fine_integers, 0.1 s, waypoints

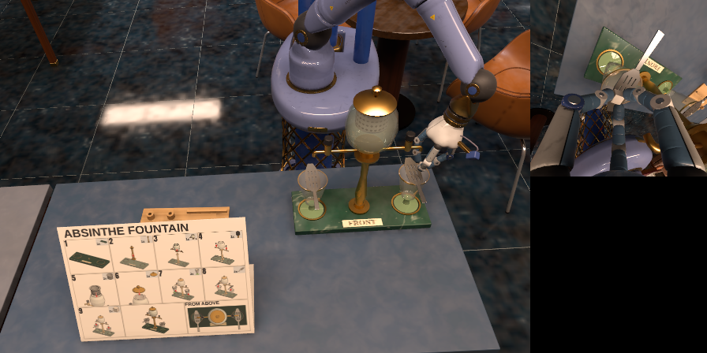R 384 329 187, 6 -28 -96, 18 -94 29, 17, tips 0 -16 146, 14 8 146, -15 9 146. Base. Camera 1267 106 1065, -66 -15 -74, -17 98 -5
38432,32853,18672,28387,2630,476,1691,0,-1643,14591,1388,791,14642,-1452,877,14610,0,0,0

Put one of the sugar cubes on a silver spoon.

38419,32933,18665,28473,2656,465,163,0,-1486,14541,989,584,14454,-1085,790,14488,69,59,-2
